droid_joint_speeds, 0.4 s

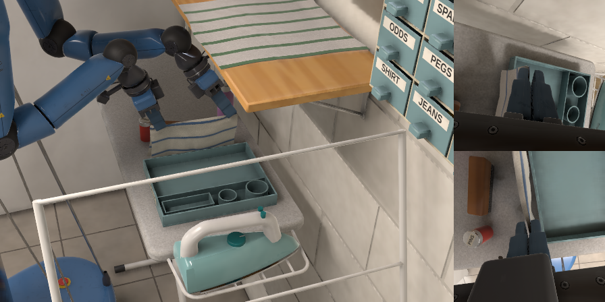R joints -24 -14 126 -3 -91 23, 397 -87 1014, 36 10 -93, 3 -100 -9, 6. L joints -30 14 89 0 -66 -142, 581 -73 1012, 53 -31 -79, 3 -93 38, 7. Torso joints 831. Base. Camera 194 -1385 1890, 23 77 -59, 96 -27 2

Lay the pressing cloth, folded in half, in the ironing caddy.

[0.40, -0.14, -0.14, 0.15, 0.28, -0.37, 0.94, -0.20, 0.17, -0.48, -0.18, 0.29, 0.24, 0.93, 0.000, 0.000, 0.000, 0.000]
